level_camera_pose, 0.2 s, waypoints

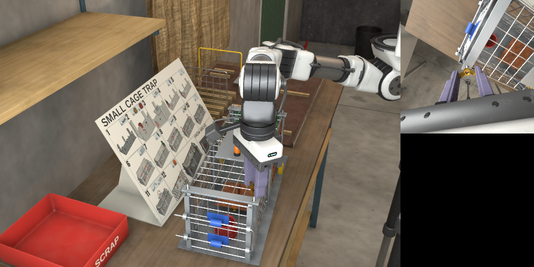R 97 534 696, 0 100 0, -38 0 92, 31. Base. Camera 732, -1 51 86, 100 2 0
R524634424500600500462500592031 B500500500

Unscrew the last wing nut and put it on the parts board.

R525629426500600500465500594000
